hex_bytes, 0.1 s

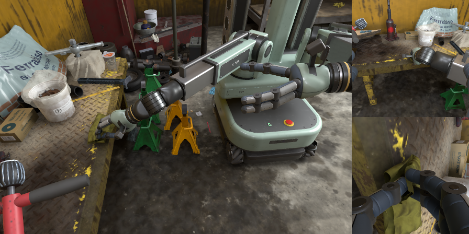R -288 542 509, -83 56 1, -56 -83 1, 0, tips 0 -9 146, 12 2 147, -12 2 148. L 147 265 388, -96 18 20, 20 0 98, 126, tips 0 75 145, 12 -74 147, -12 -74 147. Camera 1024, -3 68 73, 100 4 0

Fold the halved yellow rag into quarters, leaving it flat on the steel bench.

8017EC81184A8037FCFFF800800800800800800800800800800800800800800800000800800800800800800800800800
